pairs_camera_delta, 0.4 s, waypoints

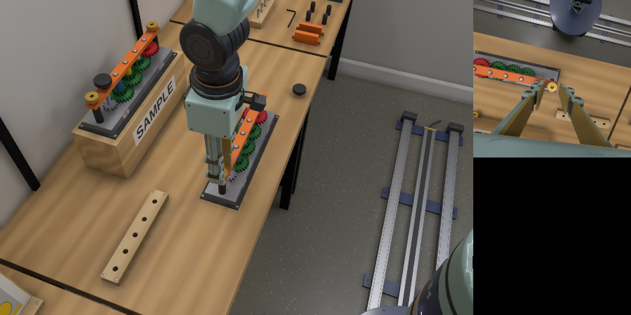R -34 19 960, 0 62 78, -28 75 -60, 40. Camera 878, 0 -62 -78

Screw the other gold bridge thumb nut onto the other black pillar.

position x=-8 y=-54 z=-16 rotation rx=+0.2 ry=-9.8 rz=-13.5 grip=+6
